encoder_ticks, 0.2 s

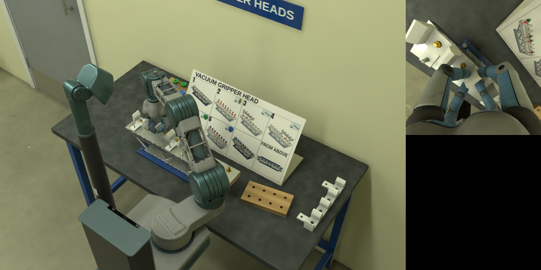R joints 16 -81 38 71 0 71 155, 422 379 145, 0 0 -100, -1 -100 0, 18, tips 0 -20 156, 26 0 156, 0 18 157, -24 0 156. Torso joints 590. Base. Camera -600 -693 1579, 54 44 -71, 61 -80 -3
2236,1126,2481,2855,2049,2859,3810,18,0,-20,156,26,0,156,0,18,157,-24,0,156,590,0,0,2048

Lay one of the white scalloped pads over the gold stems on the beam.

2236,1125,2481,2856,2049,2857,3811,4,0,-16,154,18,0,153,0,10,153,-16,0,153,590,0,0,2048
